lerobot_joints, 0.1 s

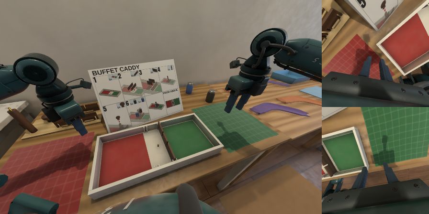R joints 103 40 -85 93 -79 103 -155, 476 -187 172, 0 0 -100, 50 -87 0, 45. L joints 88 86 -69 131 103 -104 22, 303 340 127, 0 -1 -100, -42 -91 1, 24. Torso joints 255. Base. Camera 114 17 417, 78 16 -61, 20 -98 0
{"right_j1.pos": 103.1, "right_j2.pos": 40.4, "right_j3.pos": -84.8, "right_j4.pos": 93.5, "right_j5.pos": -78.7, "right_j6.pos": 102.9, "right_j7.pos": -155.3, "right_grip.pos": 41, "left_j1.pos": 87.6, "left_j2.pos": 86.2, "left_j3.pos": -68.6, "left_j4.pos": 130.9, "left_j5.pos": 103.0, "left_j6.pos": -104.1, "left_j7.pos": 21.8, "left_grip.pos": 22, "t1.pos": 255.3, "forward.pos": 0.0, "left.pos": 0.0, "turn_left.pos": 0.0}

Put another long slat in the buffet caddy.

{"right_j1.pos": 103.2, "right_j2.pos": 40.3, "right_j3.pos": -84.8, "right_j4.pos": 93.4, "right_j5.pos": -78.8, "right_j6.pos": 102.9, "right_j7.pos": -155.3, "right_grip.pos": 41, "left_j1.pos": 85.8, "left_j2.pos": 89.9, "left_j3.pos": -68.6, "left_j4.pos": 124.1, "left_j5.pos": 100.3, "left_j6.pos": -104.1, "left_j7.pos": 3.5, "left_grip.pos": 22, "t1.pos": 256.0, "forward.pos": 0.0, "left.pos": 0.0, "turn_left.pos": 0.0}
